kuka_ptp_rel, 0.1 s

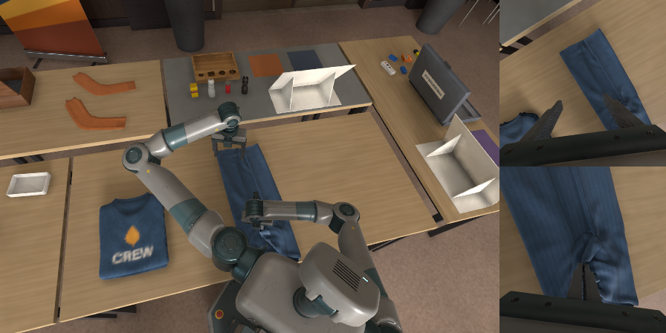R joints 70 -23 -101 97 -112 102 -82, 314 228 44, 15 -14 -98, 39 -90 19, 4. L joints 83 83 -64 121 -81 107 -115, 428 485 290, 1 0 -100, 44 -90 0, 99. Torso joints 710. Base. Camera -78 146 1253, 46 21 -86, 53 -85 7

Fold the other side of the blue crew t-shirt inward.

R: PTP_REL {A1 -0.37, A2 0.87, A3 0.50, A4 0.42, A5 0.05, A6 -1.00, A7 -0.56}
R: GRIP(2.6)
